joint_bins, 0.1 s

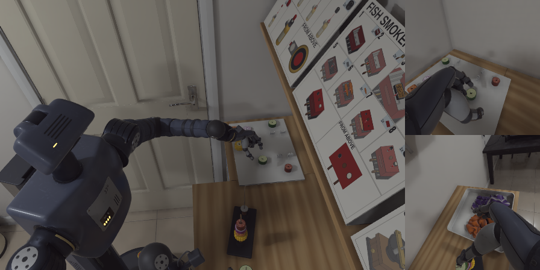R joints 95 48 -79 127 -125 96 -21, 540 -148 1177, 57 51 -64, 44 -85 -28, 96, tips 15 -12 123, 21 106 124, 4 106 125, -13 107 122, -28 104 102. L joints -12 50 18 119 23 -73 92, 490 485 972, 53 -22 -82, -37 -93 0, 35, tips 15 -13 124, 15 -81 125, 6 -43 74, -10 -40 66, -22 -39 60. Torso joints 739. Base. Camera 594 -372 1967, -25 65 -72, 96 28 -8

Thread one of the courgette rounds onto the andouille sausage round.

128 128 128 128 128 128 128 255 128 128 128 128 128 128 128 128 128 128 128 128 128 128 128 127 125 127 118 123 136 129 91 128 128 128 128 128 128 128 128 128 128 128 128 128 128 128 127 128 128 128
